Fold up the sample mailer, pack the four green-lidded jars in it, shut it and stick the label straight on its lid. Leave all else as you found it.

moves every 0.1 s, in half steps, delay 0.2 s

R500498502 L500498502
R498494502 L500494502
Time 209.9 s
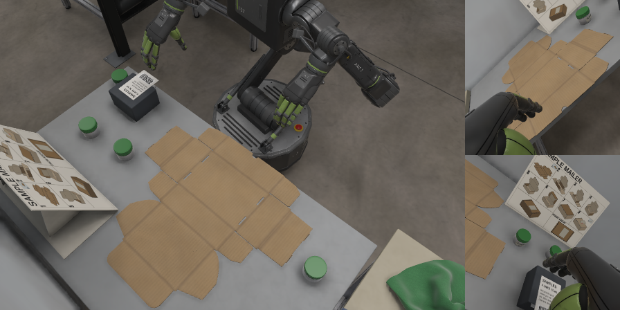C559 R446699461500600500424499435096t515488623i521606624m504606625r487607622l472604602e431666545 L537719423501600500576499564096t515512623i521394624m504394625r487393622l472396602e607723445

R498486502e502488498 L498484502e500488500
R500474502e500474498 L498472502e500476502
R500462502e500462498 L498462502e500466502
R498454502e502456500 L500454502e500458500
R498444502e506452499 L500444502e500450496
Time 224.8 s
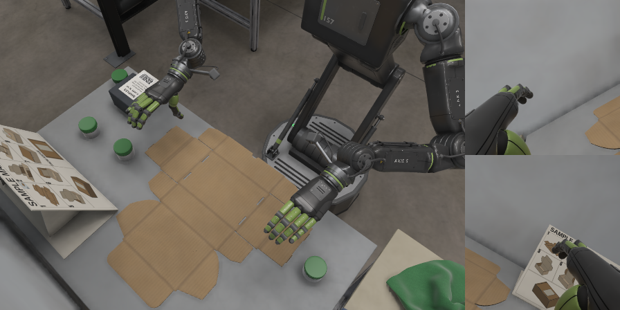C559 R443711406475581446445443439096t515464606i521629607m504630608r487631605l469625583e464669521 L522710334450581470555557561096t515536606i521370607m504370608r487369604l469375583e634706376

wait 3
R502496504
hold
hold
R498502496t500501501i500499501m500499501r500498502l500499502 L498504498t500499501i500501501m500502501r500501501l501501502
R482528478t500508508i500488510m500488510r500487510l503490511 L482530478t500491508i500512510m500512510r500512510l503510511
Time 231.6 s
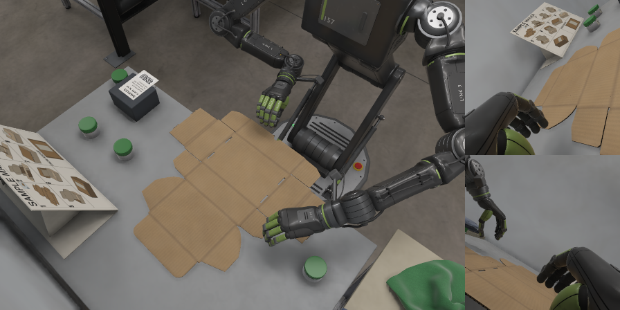C559 R529744428468558425466419452039t515522624i521575625m504576625r487575622l472578609e495727521 L522738339461592493592538492044t514483624i521424625m504423625r487423622l472421609e631695371

R534552482478510516500t499499500i500499500m500499500 L503494508490528521500t500504500i500496500m500497500r500497500l500497500
R517526490487504509500t500507499i500495500m500497500 L503492508492528523500l500498500
Rt500495501i500500501 L503492508492528523500t500503500i500496500m500497500r500497500l500497500
L501492508492528523500i500498500
Ri500502500 L501494508494524519500m500498500r500498500
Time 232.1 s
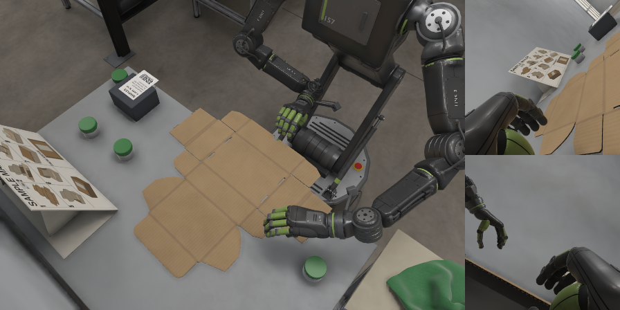C559 R539754423455539420473408470029t515528623i521570625m504573625r488573622l472574609e508735513 L522736341441581500576556466053t515487624i521419625m504419625r487419622l472416609e626704375

L501494506495514509500
L500496502498504502500
L500498502
hold
hold
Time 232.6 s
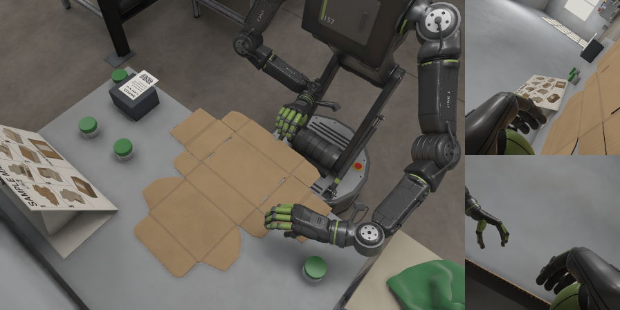C559 R539754424456540420473409470035t515522624i521572625m504572625r488573622l472574609e508735514 L522735342432573506563562454056t515489624i521417625m504417625r487417622l472415609e622705375

hold
R498500502
L500498504
R498500504
L498498502
hold
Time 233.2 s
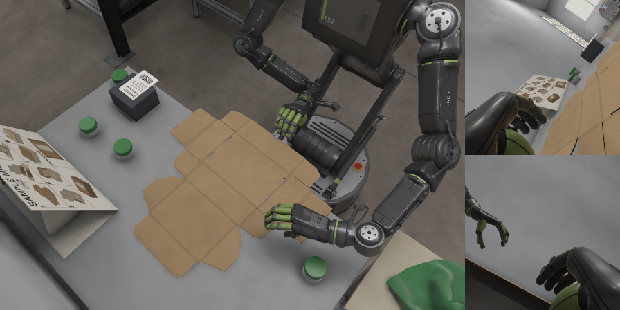C559 R538755424456540420473409470035t515522624i521572625m504572625r488573622l472574609e508735514 L522735342433574506563562454056t515489624i521417625m504417625r487417622l472415609e622705376

R498498500 L500498502
R491500487498502502500
R479502470494504505500
R472502461493506507500
R472504461493506507500
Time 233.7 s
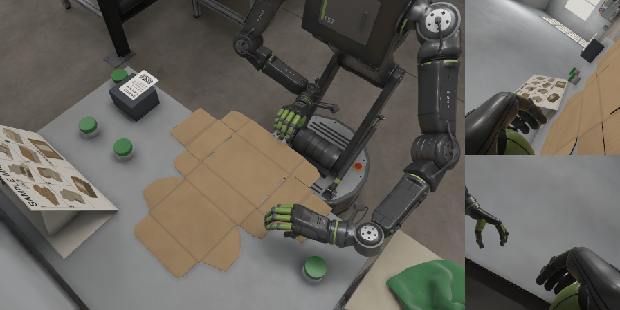C559 R536755420454537420474408472035t515522624i521572625m504572625r488573622l472574609e508735512 L522735342433574506563562454056t515489624i521417625m504417625r487417622l472415609e622705376

R481502476
R493500493
hold
Rt500504500i500496500m500497500r500496500l500497500
Rt500505500i500495500m500495500r500494500l500495500
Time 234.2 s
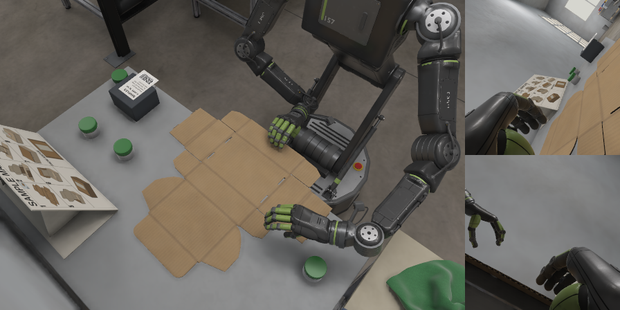C559 R532756414451533420476406475035t515522624i521572625m504572625r488573622l472574609e509735508 L522735342433574506563562454056t515489624i521417625m504417625r487417622l472415609e622705376

Rt500505500i500495500r500494500
Rt500504500i500495500m500495500r500494500l500495500
Rt500504500i500495500m500495500r500494500l500494500
Rt500504500i500495500m500495500r500494500l501494500
Rt500504500i500495500m500495500r500494500l501494500
